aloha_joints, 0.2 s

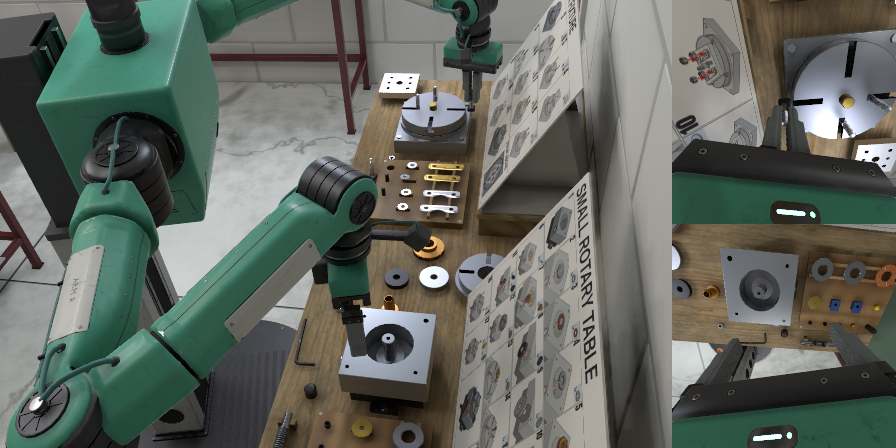R joints 88 89 -73 131 -80 102 -138, 378 -423 202, 0 0 -100, 0 -100 0, 110. L joints 90 39 -92 87 -90 88 -73, 659 226 101, 0 0 -100, -86 51 0, 7. Torso joints 628. Base. Camera 410 -1024 906, -5 74 -67, 99 -4 -12
[1.564, 0.686, -1.605, 1.519, -1.575, 1.529, -1.270, 0.06, 1.539, 1.562, -1.269, 2.281, -1.394, 1.774, -2.405, 1.00, 0.628, 0.000, 0.000, 0.000]

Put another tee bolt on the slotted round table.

[1.547, 0.690, -1.608, 1.517, -1.582, 1.511, -1.272, 0.00, 1.539, 1.563, -1.270, 2.281, -1.394, 1.773, -2.405, 1.00, 0.628, 0.000, 0.000, -0.001]
